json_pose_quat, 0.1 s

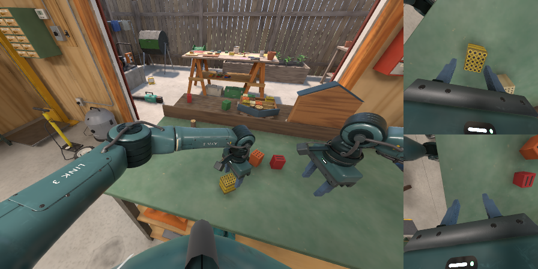R 353 -341 190, 1 0 -100, 100 1 1, 53. L 438 -120 93, 0 0 -100, 92 39 0, 64. Base. Head 0 40. Camera 114 0 584, 77 0 -64, 0 -100 0
{"right": {"position": [0.353, -0.341, 0.190], "rotation": [0.003, 0.704, 0.711, 0.002], "gripper": 0.053}, "left": {"position": [0.438, -0.120, 0.093], "rotation": [0.001, -0.551, -0.835, -0.001], "gripper": 0.064}, "base": [0.000, 0.000, 0.000], "head": [0.001, 0.696]}

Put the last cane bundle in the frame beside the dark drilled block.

{"left": {"position": [0.442, -0.116, 0.089]}}
